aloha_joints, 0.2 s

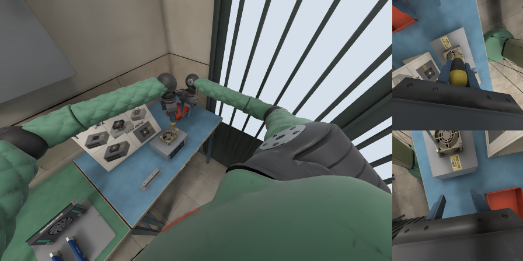R joints 27 56 -28 104 85 -94 -76, 684 -402 163, -12 41 -91, 96 28 0, 60. L joints 77 3 -88 98 77 -94 -14, 612 -272 254, 0 1 -100, -95 32 0, 29. Torso joints 876. Base. Head -38 50. Camera 125 -55 770, 50 -39 -77, -62 -79 0
[1.351, 0.049, -1.532, 1.703, 1.344, -1.632, -0.252, 0.26, 0.463, 0.969, -0.484, 1.810, 1.484, -1.639, -1.333, 0.54, 0.876, 0.000, 0.000, 0.000, -0.664, 0.872]

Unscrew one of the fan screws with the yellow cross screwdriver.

[1.352, 0.050, -1.532, 1.703, 1.342, -1.631, -0.253, 0.00, 0.463, 0.969, -0.484, 1.810, 1.484, -1.639, -1.332, 0.54, 0.875, 0.000, 0.000, 0.001, -0.664, 0.872]
